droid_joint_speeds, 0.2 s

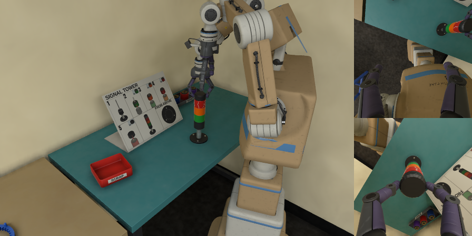R joints 157 -5 -146 109 -14 48 -172, 343 -115 256, 0 0 -100, 97 25 0, 49, tips 0 -33 146, 0 33 146. L joints 169 5 -116 91 -83 77 -109, 255 126 446, 0 0 -100, 0 -100 0, 126, tips 0 75 146, 0 -74 147. Torso joints 559. Base. Camera 22 1102 871, 29 -81 -51, -94 -33 -1

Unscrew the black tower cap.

[-0.06, 0.08, 0.12, 0.00, -0.20, -0.01, 0.07, 0.62, 0.000, -0.060, 0.010, 0.000, 0.080, 0.015, 0.00, 0.00, 0.00, 0.00, 0.00, 0.00, 0.00, 0.00, 0.000, 0.000, 0.000, 0.000, 0.000, 0.000, 0.000, 0.000, 0.000, 0.00]
